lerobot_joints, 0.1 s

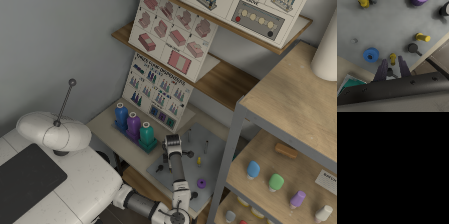R joints 83 90 -92 133 -91 89 -91, 576 -102 54, -1 0 -100, -64 -77 1, 30. Torso joints 589. Base. Camera 5 -603 1423, 46 43 -78, 67 -74 -1
{"j1.pos": 83.0, "j2.pos": 89.7, "j3.pos": -92.0, "j4.pos": 132.8, "j5.pos": -91.3, "j6.pos": 89.1, "j7.pos": -90.8, "grip.pos": 27, "t1.pos": 589.3, "forward.pos": 0.0, "left.pos": 0.0, "turn_left.pos": 0.0}

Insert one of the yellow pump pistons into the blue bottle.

{"j1.pos": 83.0, "j2.pos": 89.0, "j3.pos": -93.8, "j4.pos": 132.7, "j5.pos": -93.1, "j6.pos": 88.2, "j7.pos": -90.8, "grip.pos": 27, "t1.pos": 589.4, "forward.pos": 0.0, "left.pos": 0.0, "turn_left.pos": 0.0}
